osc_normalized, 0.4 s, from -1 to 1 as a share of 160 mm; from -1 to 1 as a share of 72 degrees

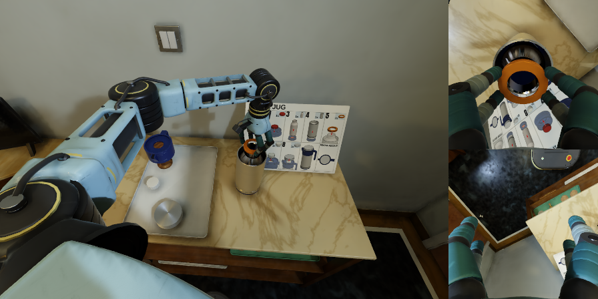R 365 -303 418, 0 0 -100, 0 100 0, 112, tips 19 -66 131, 19 66 131, -19 66 131, -19 -66 131. L 555 219 251, 0 0 -100, 34 94 0, 52, tips 19 34 131, 19 -34 131, -19 -34 131, -19 33 131. Base. Head 34 48. Camera 119 44 736, 55 38 -74, 56 -83 0

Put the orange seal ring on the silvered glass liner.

[0.000, 0.000, 0.000, 0.000, 0.000, 0.000, -1.00, 0.000, 0.000, 0.000, 0.000, 0.000, 0.000, 0.000, 0.000, 0.000, 0.000, 0.000, 0.000, -0.003, -0.005, -0.067, 0.000, 0.000, 0.000, 0.34, 0.000, 0.000, 0.000, 0.000, 0.000, 0.000, 0.000, 0.000, 0.000, 0.000, 0.000, 0.000, 0.000, 0.000, 0.000, 0.000, 0.000]
